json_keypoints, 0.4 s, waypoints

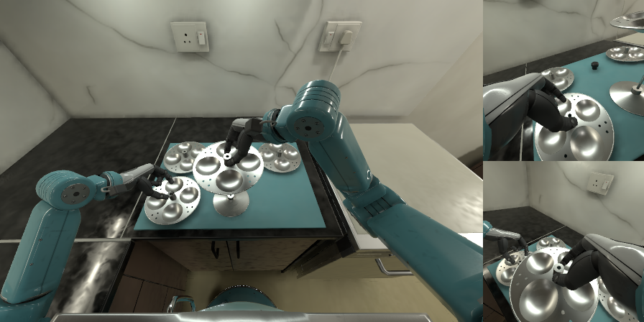R 424 31 218, -17 47 -87, 94 34 0, 8, tips 15 30 124, 16 59 125, 7 45 63. L 424 234 75, 0 -50 -87, -100 -1 0, 24, tips 15 -19 124, 16 -74 125, 6 -43 74. Base. Head 0 48. Camera 148 0 510, 67 0 -74, 0 -100 0
{"right": {"points": [445.1, -24.7, 322.1, 411.4, 26.5, 218.0, 437.4, 36.0, 218.0], "thumb": [14.8, 29.6, 123.9], "index": [15.6, 59.5, 125.2], "middle": [6.5, 45.1, 63.0]}, "left": {"points": [423.7, 294.2, 178.6, 401.7, 234.0, 74.8, 446.1, 234.3, 74.7], "thumb": [15.4, -19.3, 124.4], "index": [15.6, -73.8, 125.3], "middle": [6.2, -43.4, 74.4]}, "base": [0.0, 0.0, 0.000], "head": [0.000, 0.837]}

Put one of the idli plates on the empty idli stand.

{"right": {"points": [444.7, -24.6, 312.5, 414.9, 28.8, 208.7, 433.7, 35.5, 208.8], "thumb": [17.8, 43.6, 119.9], "index": [17.6, 45.6, 120.2], "middle": [6.4, 44.6, 63.2]}, "left": {"points": [423.5, 294.0, 178.6, 401.6, 233.8, 74.8, 445.9, 234.1, 74.7], "thumb": [15.4, -19.5, 124.4], "index": [15.5, -73.8, 125.4], "middle": [6.2, -43.1, 74.6]}}
